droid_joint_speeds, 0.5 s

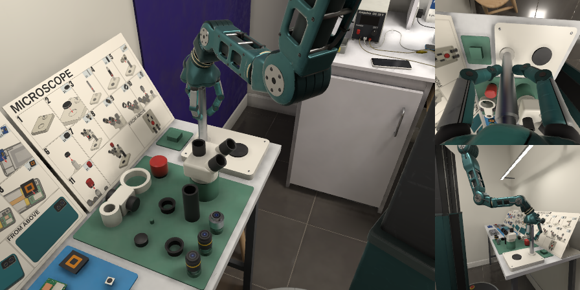R joints 17 7 84 8 -53 167, 476 -104 120, -1 1 -100, -99 12 1, 22, tips 0 -20 152, 16 9 152, -16 9 152. Torso joints 843. Base. Camera -138 462 677, 55 -55 -63, -72 -69 -1

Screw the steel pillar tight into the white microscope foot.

[0.21, 0.14, -0.19, 0.85, -0.47, -1.54, 0.80, 0.000, -0.009, -0.001, 0.007, 0.005, -0.001, -0.007, 0.006, 0.000, 0.000, 0.000, 0.000, 0.000]
